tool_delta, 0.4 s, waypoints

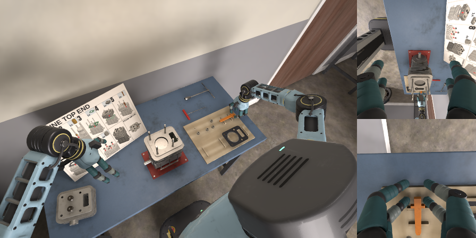R 396 905 634, 0 100 1, 48 0 -88, 24, tips 18 -20 131, 19 20 131, -19 20 131, -19 -20 131. L -215 619 222, 27 95 15, -49 1 87, 112, tips 19 67 131, 19 -66 131, -19 -66 131, -19 66 131. Base. Camera 923, 5 84 54, 100 -6 0

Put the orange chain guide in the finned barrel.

R500500500500500500484t500509500i500491500m500490500r500510500 L500500500500500500499i500500500m500500500r500500500 B500500500
